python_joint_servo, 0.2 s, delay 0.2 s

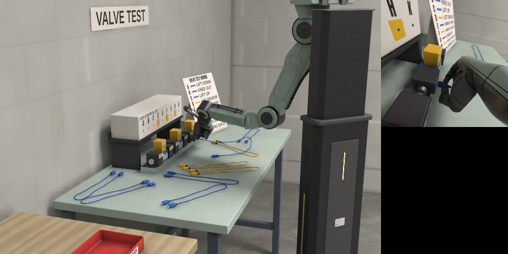R joints -33 17 78 -37 -69 97, 666 250 46, 34 28 -90, 64 -77 0, 1, tips 20 42 128, 24 69 132, 8 54 76, -14 52 68. Torso joints 733. Base. Camera -1644 1249 748, 89 -38 -24, -39 -92 -1
arm.servo_j([-0.575, 0.294, 1.366, -0.638, -1.212, 1.700])
arm.gripper.move(0.001)
arm.move_thumb(0.020, 0.042, 0.128)
arm.move_index(0.024, 0.069, 0.132)
arm.move_middle(0.008, 0.054, 0.076)
arm.move_ring(-0.014, 0.052, 0.068)
torso.move(0.733)
base.move(0.000, 0.000, 0.000)

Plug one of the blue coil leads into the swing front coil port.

arm.servo_j([-0.578, 0.312, 1.351, -0.638, -1.213, 1.696])
arm.gripper.move(0.000)
arm.move_thumb(0.025, 0.059, 0.119)
arm.move_index(0.028, 0.049, 0.120)
